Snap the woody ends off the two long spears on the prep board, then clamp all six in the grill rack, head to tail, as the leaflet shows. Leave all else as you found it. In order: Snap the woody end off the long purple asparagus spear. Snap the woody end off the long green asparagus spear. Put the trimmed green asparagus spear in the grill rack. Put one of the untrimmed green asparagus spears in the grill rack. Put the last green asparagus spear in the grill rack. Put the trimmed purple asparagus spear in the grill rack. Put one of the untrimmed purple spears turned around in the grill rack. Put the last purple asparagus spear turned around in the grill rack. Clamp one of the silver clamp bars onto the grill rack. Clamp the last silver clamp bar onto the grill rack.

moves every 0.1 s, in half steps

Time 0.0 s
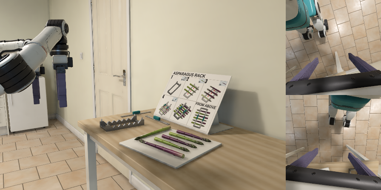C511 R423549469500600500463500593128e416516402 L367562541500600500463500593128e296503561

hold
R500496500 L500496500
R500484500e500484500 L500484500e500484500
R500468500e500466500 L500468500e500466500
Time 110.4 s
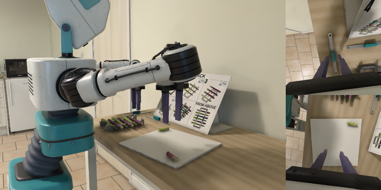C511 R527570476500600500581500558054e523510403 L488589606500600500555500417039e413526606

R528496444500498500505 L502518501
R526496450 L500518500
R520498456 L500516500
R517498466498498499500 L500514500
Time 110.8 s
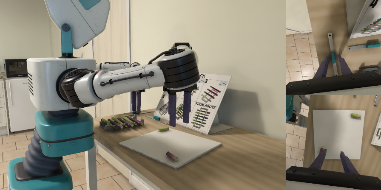C511 R533570466500600501581500559059e519513393 L489593606500600500555500417039e413527606

R515498473 L500512500
R510498480 L499508502
R506498489 L499506502
R504498495
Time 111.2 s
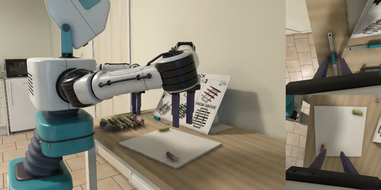C511 R535569462500600500580500560059e518514390 L488595606500600500555500417039e413528607

hold
hold
L500500500500500500461
hold
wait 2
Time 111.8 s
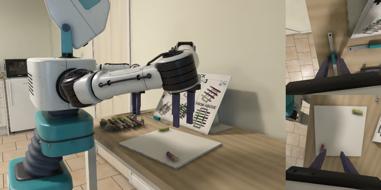C511 R535569462500600500580500560059e518514390 L488595606500600500555500417023e413528607

hold
hold
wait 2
L501490498
L501478498
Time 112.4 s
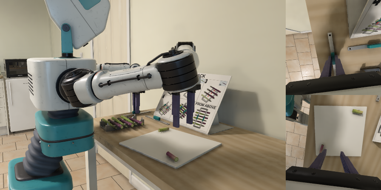C511 R535569462500600500580500560059e518514390 L489593606500600500555500417014e413528607

L501468498
L500462500
L502462501
L500464500e503480499
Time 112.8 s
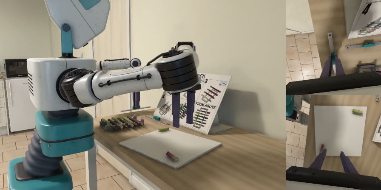C511 R535569462500600500580500560059e518514390 L489586606500600500555500417014e413525606

L500470500
L499476502
L498486499
L497490495
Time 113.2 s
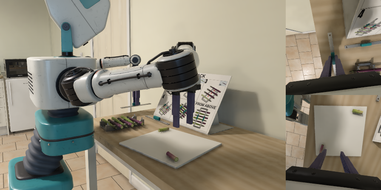C511 R535569462500600500580500560059e518513390 L488581606500600500555500417014e413523606

L493494487
L490494478
L484496465
L479496453500502500500
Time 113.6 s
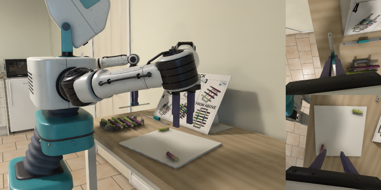C511 R535569462500600500580500560059e518513390 L486580600500600500555500417014e411522607

L475498442
L471498434499502502500
L468498429e487494502
L467498426498502499500
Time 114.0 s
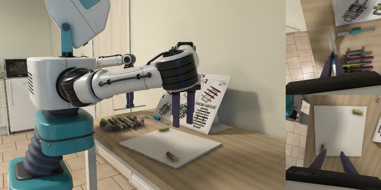C511 R535569462500600500580500560059e518514390 L479580585500600501554500416014e408522607

R500500500 L467498426498504499500
L469500427
L470500430499502502500
L469500431
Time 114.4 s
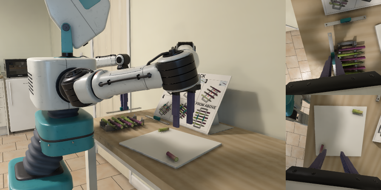C511 R535569462500600500580500560059e518514390 L472580569500600501552500415014e407522607

L473500439497502501500e508490496
Re498496499 L477502448
L482508463
L487512475500502500500
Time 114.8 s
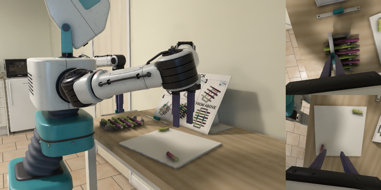C511 R535569462500600500580500560059e518513390 L467581559500600500551500414014e409520607

L492512485
L498508493
L499504497
hold
hold
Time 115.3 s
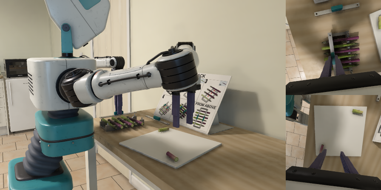C511 R535569462500600500580500560059e518513390 L466583557500600500551500414014e409521607

L500500500
L500502500
L500506500
L500506500
L500506500
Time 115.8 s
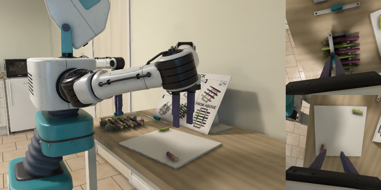C511 R535569462500600500580500560059e518513390 L467584557500600500551500414014e409521607

L500508500
L500508500
L500508500
L500506500
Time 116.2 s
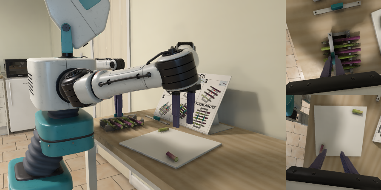C511 R535569462500600500580500560059e518513390 L467586557500600500551500414014e409522607

L500506500
L500504500
L500502500
hold
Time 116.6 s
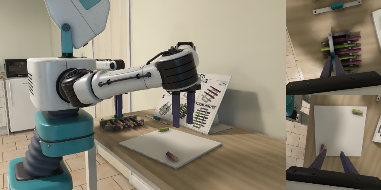C511 R535569462500600500580500560059e518513390 L467587557500600500551500414014e409523607

hold
L500502500
hold
L500504500
hold
L500506500
L500508500
L500510500
L500512500
hold
L500514500
hold
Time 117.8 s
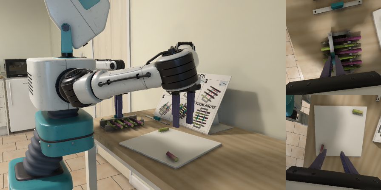C511 R535569462500600500580500560059e518513390 L466587557500600500551500414014e410523607

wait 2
L500512500
L500508500
L500504500
L500500500
L501496498
L501494498
L500492500
hold
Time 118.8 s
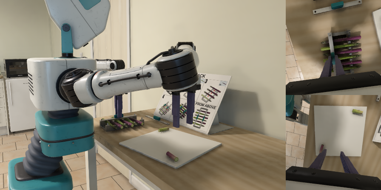C511 R535569462500600500580500560059e518513390 L466587557500600500551500414014e410523607

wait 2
L503496499
L503498499
L500500500
L500500500500500500523
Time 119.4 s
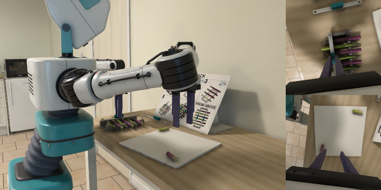C511 R535569462500600500580500560059e518513390 L467587558500600500551500414014e409523607

L500500500
hold
hold
hold
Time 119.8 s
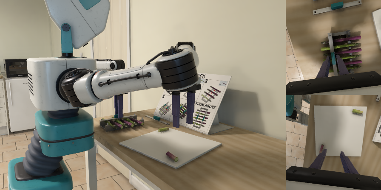C511 R535569462500600500580500560059e518513390 L467587558500600500551500414037e410523607

hold
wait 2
L500494500
L501486498
L501478498
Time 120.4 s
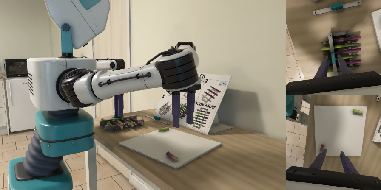C511 R535569462500600500580500560059e518513390 L467586557500600500551500414037e410522607

L498476499
L497478501
L500484500
L502490501500498500500
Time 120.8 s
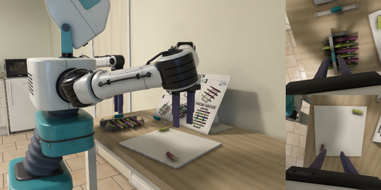C511 R535569462500600500580500560059e518513390 L467581557500600500551500414037e410520607

L502494501
L506496502500494500500
L510496503500490500500
L517498505500484500500
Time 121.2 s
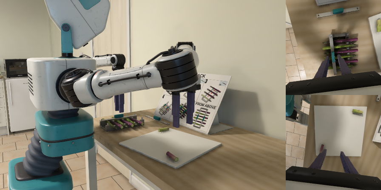C511 R535569462500600500580500560059e518513390 L468580558500600500555500416037e411520606

L525498508500478500500
L532498510500472500500
L536500512500468500500
L536500512500466500500
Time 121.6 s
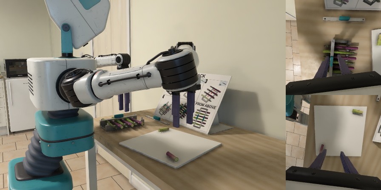C511 R535569462500600500580500560059e518513390 L474579560500600500571500429037e415520605

L536498512500466500500
L538498512500466500500e519492492
L538500512501466498500
L538498512501466498500
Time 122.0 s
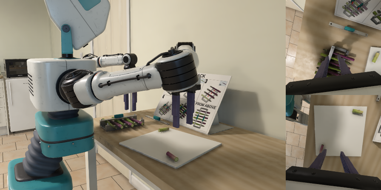C511 R535569462500600500580500560059e518514390 L483579563500600500587500451037e420519603

L538498514500466500500
L538502514500466500500
L538504514501466498500
L538502512501466498500
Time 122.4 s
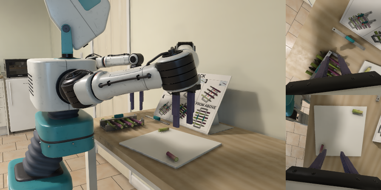C511 R535569462500600500580500560059e518514390 L491579566500600500597500475037e425519601

L538500512500466500500
L540500513500464500500e525492487
L540498513500464500500
L538498512501466498500
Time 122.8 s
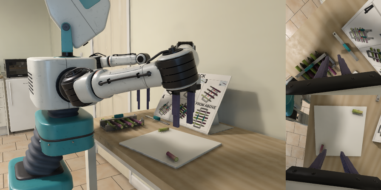C511 R535569462500600500580500560059e518513390 L500579569499600499600501503037e431517598

L538502512501466498500
L538500512501466498500
L536498512500466500500
L538502512500466500500
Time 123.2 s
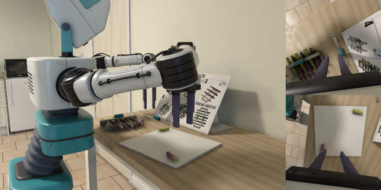C511 R535569462500600500580500560059e518513390 L508579571500600499596501529037e437518594

L538508512500468500500
L532512510501472498500
L527516508501476498500
L521522507501482498500
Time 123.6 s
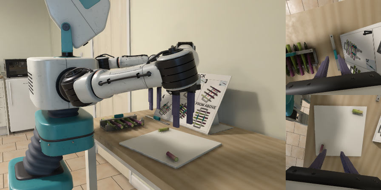C511 R535569462500600500580500560059e518513390 L515582574500600499587501550037e442519590

L515526505502488501500e509504490
L508524502502494501500
L504518499501498498500
L500520500
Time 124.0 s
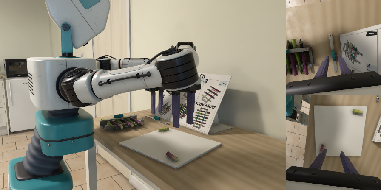C511 R535569462500600500580500560059e518513390 L518587574500600499584500555037e444521589

L500520500
L501522498
L501522498
L500520500
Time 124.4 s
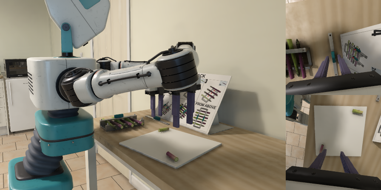C511 R535569462500600500580500560059e518513390 L518592574500600499584500555037e444523589

L499516502
L499512502
L502510501
hold
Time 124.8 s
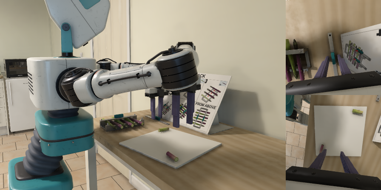C511 R535569462500600500580500560059e518513390 L518595574500600499584500555037e444525589

hold
L500500500500500500464
hold
hold
hold
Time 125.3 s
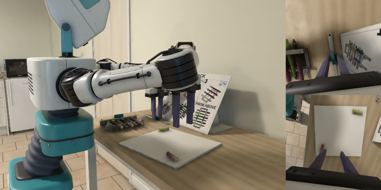C511 R535569462500600500580500560059e518513390 L518595574500600499584500555020e444525589

hold
hold
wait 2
L498488499
L498474499
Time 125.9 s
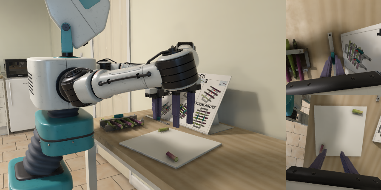C511 R535569462500600500580500560059e518513390 L518594574500600499584500555014e444525589

L500462500
L500456500
L500454500
L501456498e502474492
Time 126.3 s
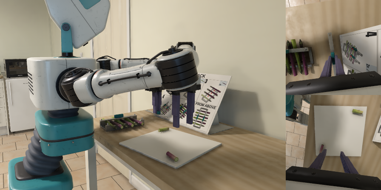C511 R535569462500600500580500560059e518513390 L518585574500600499584500555014e444521589

L501464498
L500474500
L500484500
L498492499
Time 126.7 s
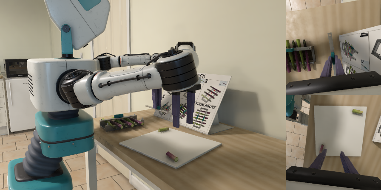C511 R535569462500600500580500560059e518514390 L518579574500600499584500555014e444517588

L495494496500506500500
L492494493500510500500
L485496489500516500500
L480498483500522500500
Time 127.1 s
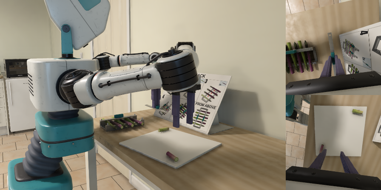C511 R535569462500600500580500560059e518514390 L516578573500600499588500548014e442517589

L474498481500528500500
L471496478499532502500
L470498476499534502500
L469498473500534500500e483494514
